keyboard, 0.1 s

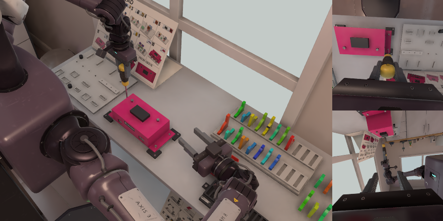R 69 801 553, -62 6 78, -78 -4 -62, 50. L -157 843 877, 0 100 0, -71 0 71, 31. Base. Camera 1038, 0 77 63, 100 0 0

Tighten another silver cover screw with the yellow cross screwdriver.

L> f2 s1 e6 x31
